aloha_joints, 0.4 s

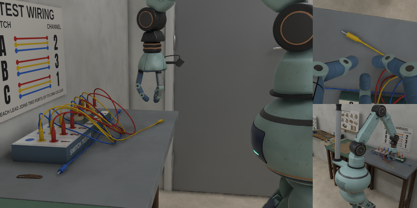R joints 20 23 119 1 31 -88, 376 -154 99, -1 -3 -100, 39 92 -4, 24, tips 0 -20 147, 17 10 147, -18 11 147. Torso joints 278. Base. Camera 224 885 308, 13 -97 -22, -99 -14 0
[0.350, 0.400, 2.080, 0.022, 0.536, -1.537, 0.17, 0.000, -0.020, 0.147, 0.017, 0.010, 0.147, -0.018, 0.011, 0.147, 0.278, 0.000, 0.000, 0.000]

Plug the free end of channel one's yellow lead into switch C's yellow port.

[0.380, 0.515, 2.095, 0.013, 0.402, -1.578, 0.17, 0.000, -0.020, 0.147, 0.017, 0.010, 0.147, -0.018, 0.011, 0.147, 0.278, 0.000, 0.000, 0.000]
